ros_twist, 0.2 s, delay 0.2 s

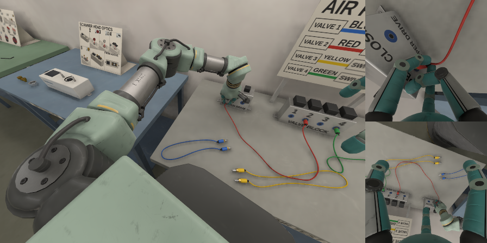R 362 -122 385, 0 0 -100, 0 100 0, 142, tips 0 -82 147, 71 41 147, -71 41 147. L 671 179 60, 33 6 -94, -92 -19 -33, 18, tips 0 -28 101, 8 7 143, -10 7 143. Base. Head 36 49. Camera 85 45 537, 52 39 -76, 59 -80 0

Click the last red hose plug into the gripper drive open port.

right_twist: {linear: {x: 0.000, y: -0.002, z: -0.001}, angular: {x: 0.00, y: 0.00, z: 0.00}}
right_gripper: {position: 0.142}
right_thumb: {thumb_x: 0.000, thumb_y: 0.000, thumb_z: 0.000}
right_index: {index_x: 0.000, index_y: 0.000, index_z: 0.000}
right_middle: {middle_x: 0.000, middle_y: 0.000, middle_z: 0.000}
left_twist: {linear: {x: 0.000, y: 0.000, z: 0.000}, angular: {x: 0.00, y: 0.00, z: 0.00}}
left_gripper: {position: 0.004}
left_thumb: {thumb_x: 0.000, thumb_y: 0.000, thumb_z: 0.000}
left_index: {index_x: 0.000, index_y: 0.000, index_z: 0.000}
left_middle: {middle_x: 0.000, middle_y: 0.000, middle_z: 0.000}
cmd_vel: {linear: {x: 0.000, y: 0.000}, angular: {z: 0.00}}
head: {pan: 0.00, tilt: 0.00}
